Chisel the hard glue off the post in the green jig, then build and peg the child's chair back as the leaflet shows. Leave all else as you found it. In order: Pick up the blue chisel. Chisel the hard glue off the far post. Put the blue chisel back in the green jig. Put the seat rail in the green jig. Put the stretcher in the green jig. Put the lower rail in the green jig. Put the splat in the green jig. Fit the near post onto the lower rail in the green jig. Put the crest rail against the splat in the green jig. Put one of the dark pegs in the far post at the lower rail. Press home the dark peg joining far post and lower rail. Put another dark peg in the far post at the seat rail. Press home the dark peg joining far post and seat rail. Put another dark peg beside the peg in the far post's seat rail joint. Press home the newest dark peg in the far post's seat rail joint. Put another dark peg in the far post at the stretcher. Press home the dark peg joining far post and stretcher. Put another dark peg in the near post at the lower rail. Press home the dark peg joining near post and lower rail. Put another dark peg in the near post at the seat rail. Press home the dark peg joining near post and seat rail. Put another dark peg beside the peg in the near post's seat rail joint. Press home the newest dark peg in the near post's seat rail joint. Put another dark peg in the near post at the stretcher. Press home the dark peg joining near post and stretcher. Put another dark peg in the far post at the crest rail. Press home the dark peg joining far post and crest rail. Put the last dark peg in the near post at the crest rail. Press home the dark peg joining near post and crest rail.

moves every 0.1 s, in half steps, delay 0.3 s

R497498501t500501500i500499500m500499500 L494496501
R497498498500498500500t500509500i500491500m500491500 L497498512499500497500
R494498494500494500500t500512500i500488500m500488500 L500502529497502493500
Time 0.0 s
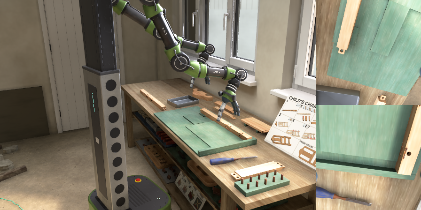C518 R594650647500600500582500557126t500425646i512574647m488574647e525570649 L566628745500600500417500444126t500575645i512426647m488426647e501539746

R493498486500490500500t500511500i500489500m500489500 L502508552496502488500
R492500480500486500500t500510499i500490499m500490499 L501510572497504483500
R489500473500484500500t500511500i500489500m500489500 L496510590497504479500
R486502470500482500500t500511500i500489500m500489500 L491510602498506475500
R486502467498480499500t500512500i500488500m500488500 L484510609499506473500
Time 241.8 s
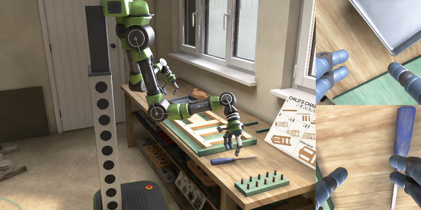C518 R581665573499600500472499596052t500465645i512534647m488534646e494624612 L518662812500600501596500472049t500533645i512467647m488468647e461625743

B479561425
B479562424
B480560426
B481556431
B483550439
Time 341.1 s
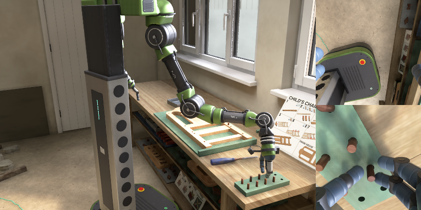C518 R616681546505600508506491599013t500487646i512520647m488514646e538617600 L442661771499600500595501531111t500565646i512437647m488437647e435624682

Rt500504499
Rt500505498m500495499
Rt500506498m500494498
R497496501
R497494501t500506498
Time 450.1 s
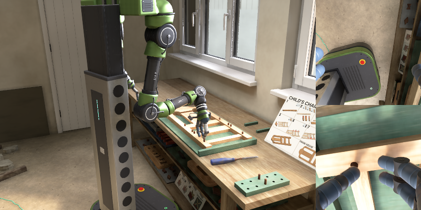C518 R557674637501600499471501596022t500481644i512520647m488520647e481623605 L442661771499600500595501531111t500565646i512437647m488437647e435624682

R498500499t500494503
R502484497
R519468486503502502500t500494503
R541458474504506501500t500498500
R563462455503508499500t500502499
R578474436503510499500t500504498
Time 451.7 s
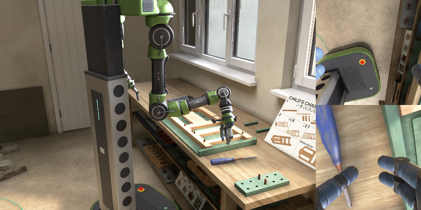C518 R584667607501600504484496599024t500479646i512520647m488520647e496627620 L442661771499600500595501531111t500565646i512437647m488437647e435624682

R547498385501512498500
R542496384501512498500
R541498383501512498500
R539500382501510498500
R535502384501510498500
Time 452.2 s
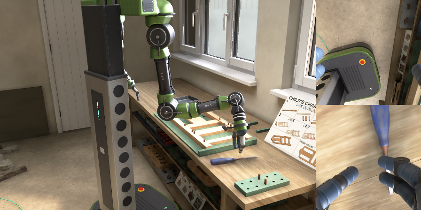C518 R595668581502600506493494600024t500479646i512520647m488520647e509626618 L442661771499600500595501531111t500565646i512437647m488437647e435624682

R531506391501510498500
R525518397499512497500
R519528405499510497500
R514532421499508497500
R509528439501506498500
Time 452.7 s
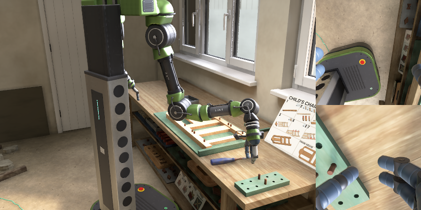C518 R603669557503600508500492600024t500479646i512520647m488520647e523624610 L442661771499600500595501531111t500565646i512437647m488437647e435624682

R504518464
R499508483
R499500494
hold
hold
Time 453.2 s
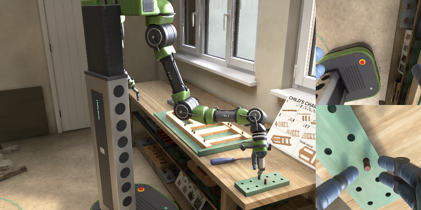C518 R606674543504600509505491599024t500479646i512520647m488520647e531620602 L442661771499600500595501531111t500565646i512437647m488437647e435624682

hold
hold
hold
R496496502
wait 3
R498502499
R498508499
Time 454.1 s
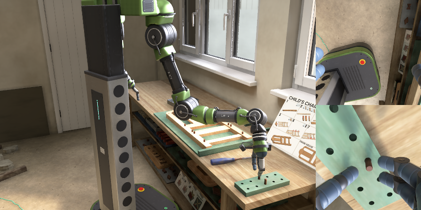C518 R606675543505600508505492600024t500479646i512520647m488520647e531620602 L442661771499600500595501531111t500565646i512437647m488437647e435624682

R498514499
R499518502
R500522500
R500522500
R500518500
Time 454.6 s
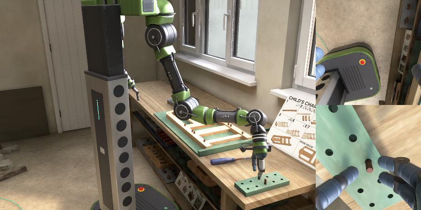C518 R606676543505600508505492600024t500479646i512520647m488520647e531620602 L442661771499600500595501531111t500565646i512437647m488437647e435624682

R499514502
R499508502
hold
hold
hold
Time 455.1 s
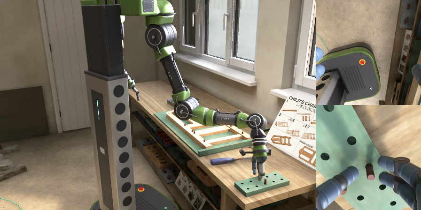C518 R606680543505600508505492600024t500479646i512520647m488520647e531620602 L442661771499600500595501531111t500565646i512437647m488437647e435624682

Rt500504501m500497501
Rt500503501m500496500
Rt500503501m500495499
Rt500505500m500494499
R498498499t500506500m500495499
Rt500506499m500495499
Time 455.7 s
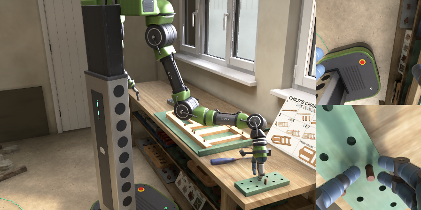C518 R606681543505600508505492600020t500482647i512520647m488518648e531620602 L442661771499600500595501531111t500565646i512437647m488437647e435624682

Rt500506499m500495499
Rm500495499
Rm500495499
Rt500503499m500494498
Rt500504498m500494497
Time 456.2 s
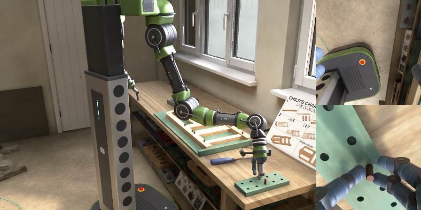C518 R606681543505600508505492600009t500489646i512520647m488511646e531620602 L442661771499600500595501531111t500565646i512437647m488437647e435624682

Rt500506497m500493497
Rt500507497
Rt500507497
R497496501t500507497
R497494501
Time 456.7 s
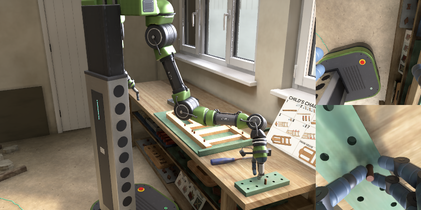C518 R606681543505600508505492600007t500490645i512520647m488509646e531620602 L442661771499600500595501531111t500565646i512437647m488437647e435624682

R497488501
R497482501
R497476501
R497472501
R497470501
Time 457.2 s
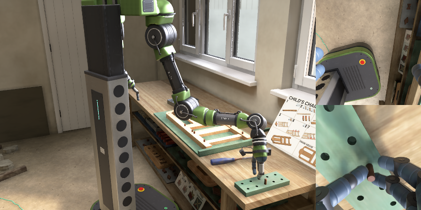C518 R606680543505600508505492600006t500491645i512520647m488510646e531620602 L442661771499600500595501531111t500565646i512437647m488437647e435624682

R497468501
R497464508500498500500
R497462519500494500500
R495458540500490500500
R491454561500484500500
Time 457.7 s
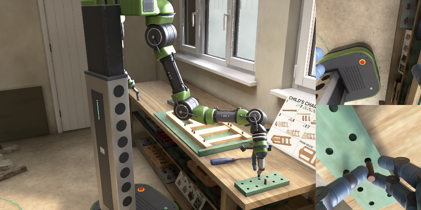C518 R606674543505600508505492600006t500491645i512520647m488510646e531620602 L442661771499600500595501531111t500565646i512437647m488437647e435624682

R487460585500476500500
R483476603501470498500
R481490617501466498500
R479494623501464498500
R478496624500464500500
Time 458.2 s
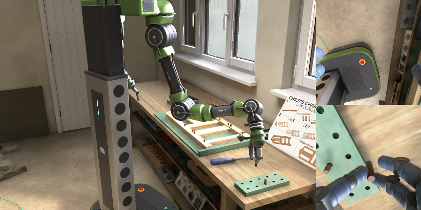C518 R605666554504600508494492600006t500491645i512520647m488510646e527622606 L442661771499600500595501531111t500565646i512437647m488437647e435624682

R477498626502464501500
R476500628502464501500
R477500631503462499500
R478500632501462498500
R481498631501462498500
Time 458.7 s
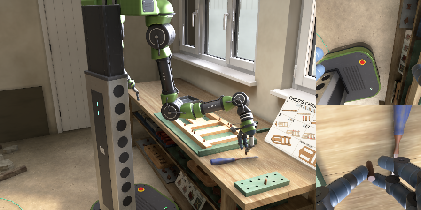C518 R601665580502600509469492595006t500491645i512520647m488510646e514626616 L442661771499600500595501531111t500565646i512437647m488437647e435624682

R482498629503464499500
R483498628503464499500
R482500627503464499500
R483502625503464499500
R483500625503464499500
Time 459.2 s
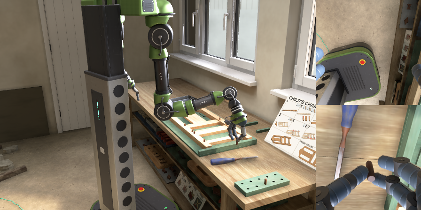C518 R597665608500600509445493583006t500491645i512520647m488510646e503627620 L442661771499600500595501531111t500565646i512437647m488437647e435624682

R483496628503464499500
R485494629502464501500
R485494629502462501500
R485496629502462501500
R482496629503462499500
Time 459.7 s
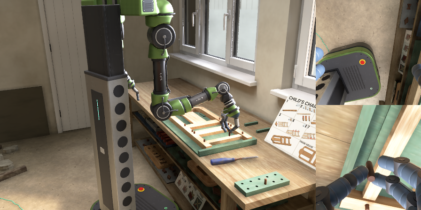C518 R593665634498600509425493566006t500491645i512520647m488510646e499627619 L442661771499600500595501531111t500565646i512437647m488437647e435624682

R482496629503464499500
R485500629501464498500
R487500630501464498500
R483498632503464499500
R480494633502464501500
